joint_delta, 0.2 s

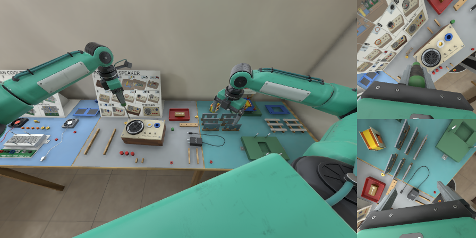R joints 76 79 -73 129 90 -94 -61, 425 -373 184, 0 0 -100, -94 -34 0, 110. L joints 91 23 -83 81 90 -95 -19, 664 78 232, 2 -2 -100, -97 -22 -1, 29. Torso joints 628. Base. Head -20 49. Camera 129 -29 614, 62 -23 -75, -34 -94 0

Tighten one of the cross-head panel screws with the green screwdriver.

R501500501500501499500500 L507501493499502504788471 T499 B500500500 E500500
